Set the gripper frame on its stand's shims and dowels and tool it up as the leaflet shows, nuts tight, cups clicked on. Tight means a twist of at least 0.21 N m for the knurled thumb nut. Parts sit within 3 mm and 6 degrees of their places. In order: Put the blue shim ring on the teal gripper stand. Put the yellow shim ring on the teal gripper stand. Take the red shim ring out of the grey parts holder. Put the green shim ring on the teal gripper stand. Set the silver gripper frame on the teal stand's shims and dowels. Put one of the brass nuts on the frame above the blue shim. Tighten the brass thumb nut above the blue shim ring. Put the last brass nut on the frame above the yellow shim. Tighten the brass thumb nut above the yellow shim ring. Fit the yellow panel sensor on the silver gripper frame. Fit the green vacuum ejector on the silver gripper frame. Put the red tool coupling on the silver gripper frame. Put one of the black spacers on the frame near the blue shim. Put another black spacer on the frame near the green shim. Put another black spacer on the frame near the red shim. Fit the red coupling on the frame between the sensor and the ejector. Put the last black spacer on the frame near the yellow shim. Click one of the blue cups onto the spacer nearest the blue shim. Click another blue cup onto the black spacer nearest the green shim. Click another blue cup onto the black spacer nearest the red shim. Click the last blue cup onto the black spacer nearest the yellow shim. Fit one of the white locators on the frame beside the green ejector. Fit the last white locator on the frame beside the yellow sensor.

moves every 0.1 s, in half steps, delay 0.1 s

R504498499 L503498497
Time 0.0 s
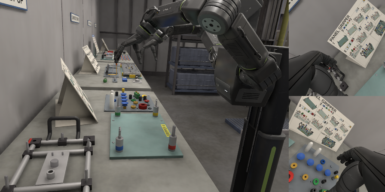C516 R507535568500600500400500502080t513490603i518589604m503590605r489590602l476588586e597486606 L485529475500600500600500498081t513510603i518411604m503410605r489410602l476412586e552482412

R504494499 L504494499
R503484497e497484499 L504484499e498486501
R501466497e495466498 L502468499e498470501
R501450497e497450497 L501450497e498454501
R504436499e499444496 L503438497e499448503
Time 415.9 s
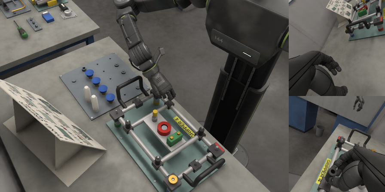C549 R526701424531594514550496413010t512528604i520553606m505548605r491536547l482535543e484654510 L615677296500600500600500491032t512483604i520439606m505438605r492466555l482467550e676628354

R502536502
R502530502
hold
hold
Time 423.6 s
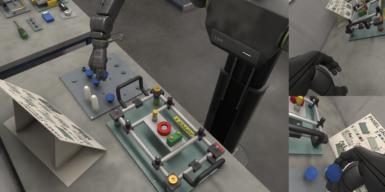C549 R461697449500600500484500401027t513518604i520559605m505558606r492534551l482533546e493631536 L615677296500600500600500491032t512483604i520439606m505438605r492466555l482467550e676628354

R558426402
R563440394
R566452391
R570466387498500500500e457544398
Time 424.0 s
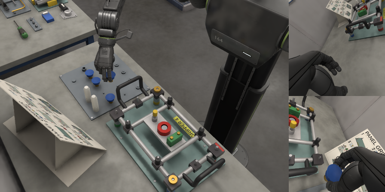C549 R471683432500600501484501401027t513518604i520559605m505557606r492534551l482534546e488636528 L614677296500600500600500491032t512483604i520439606m505438605r492466555l482467550e676628354

R570476385e461542387
R573486384e467538373
R571492382
R571500382
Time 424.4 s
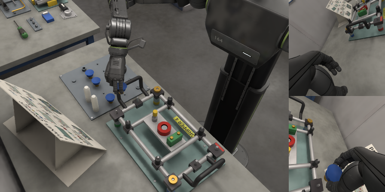C549 R484678409500600500484501401027t513518604i520559605m505557606r492534551l482534546e480645503 L614677296500600500600500491032t512483604i520439606m505438605r492466555l482467550e676628354

R571506383
R572514386e504520367
R572520386e510506372
R570526387e520504374
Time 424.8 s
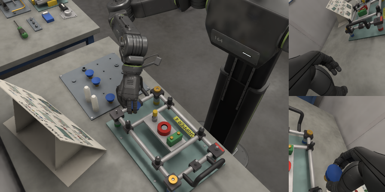C549 R497679388500600501484501401027t513518604i520559605m505557606r492534550l482534546e480650480 L615677296500600500600500491032t512483604i520439606m505438605r492466555l482467550e677628354

R568532389
R560536398
R555540409
R543540430
